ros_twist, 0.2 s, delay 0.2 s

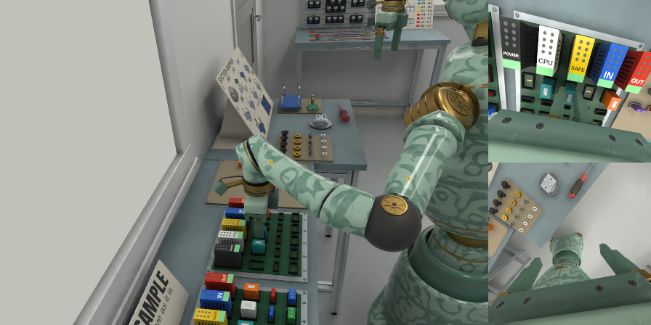R 392 -123 304, 0 0 -100, 0 -100 0, 110. L 336 551 38, 0 0 -100, 58 -82 0, 17. Base. Camera -103 999 621, 62 -58 -53, -71 -70 -6

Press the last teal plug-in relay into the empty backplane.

right_twist: {linear: {x: 0.000, y: 0.000, z: 0.000}, angular: {x: 0.00, y: 0.00, z: 0.00}}
right_gripper: {position: 0.110}
left_twist: {linear: {x: 0.000, y: -0.001, z: -0.026}, angular: {x: 0.00, y: 0.00, z: -0.09}}
left_gripper: {position: 0.000}
cmd_vel: {linear: {x: 0.000, y: 0.000}, angular: {z: 0.00}}
